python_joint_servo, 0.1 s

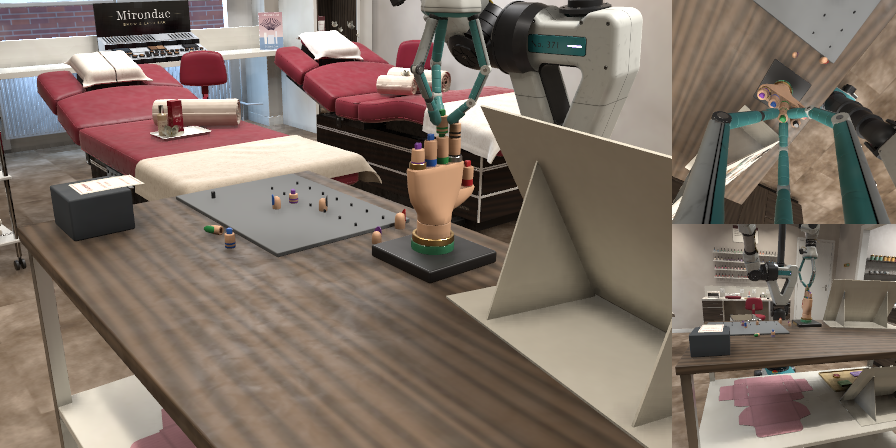R joints 145 17 -118 102 -46 76 67, 416 40 1085, 2 -2 -100, -100 0 -2, 12, tips 0 -15 198, 11 6 197, -10 5 197. Torso joints 280. Base. Camera 1196 757 1285, -59 -74 -33, -78 63 -2
arm.servo_j([2.534, 0.302, -2.061, 1.772, -0.806, 1.327, 1.162])
arm.gripper.move(0.012)
arm.move_thumb(0.000, -0.015, 0.198)
arm.move_index(0.011, 0.006, 0.197)
arm.move_middle(-0.010, 0.005, 0.197)
torso.move(0.280)
base.move(0.000, 0.000, 0.000)

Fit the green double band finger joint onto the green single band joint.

arm.servo_j([2.528, 0.301, -2.064, 1.779, -0.812, 1.318, 1.166])
arm.gripper.move(0.000)
arm.move_thumb(0.001, -0.002, 0.194)
arm.move_index(-0.001, -0.005, 0.192)
arm.move_middle(0.001, -0.003, 0.193)
